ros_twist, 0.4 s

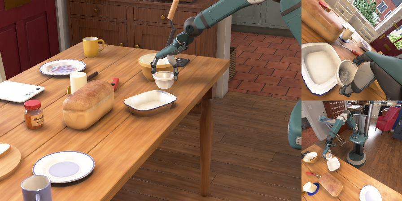R 667 -42 114, 0 0 -100, 100 -9 0, 78, tips 15 2 124, 21 95 125, 4 94 125. Camera -53 1678 813, 38 -83 -40, -91 -41 -1

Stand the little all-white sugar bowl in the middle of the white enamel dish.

twist: {linear: {x: 0.045, y: 0.178, z: -0.031}, angular: {x: -0.01, y: 0.01, z: 0.27}}
gripper: {position: 0.063}
thumb: {thumb_x: 0.000, thumb_y: 0.000, thumb_z: 0.000}
index: {index_x: 0.000, index_y: 0.000, index_z: 0.000}
middle: {middle_x: 0.000, middle_y: 0.000, middle_z: 0.000}
